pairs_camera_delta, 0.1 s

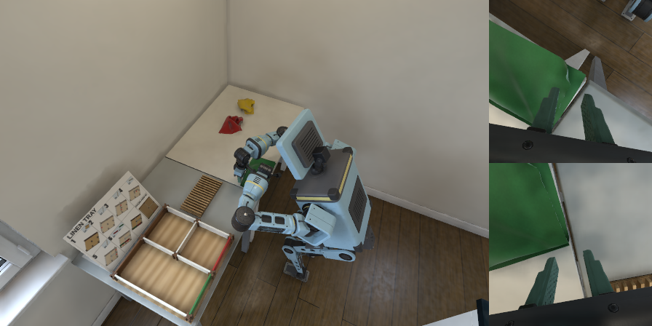R -20 93 1614, -4 64 77, -42 69 -60, 34. L 107 138 1594, -1 46 89, -12 88 -46, 31. Base. Camera 2191, 4 -64 -77

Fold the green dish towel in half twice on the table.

R: position x=+0 y=+0 z=+0 rotation rx=+0.0 ry=-0.1 rz=+0.0 | L: position x=+2 y=+1 z=+8 rotation rx=-2.4 ry=-5.0 rz=-7.0 grip=-3 | base forward=+0 left=+0 turn_left=+0.0
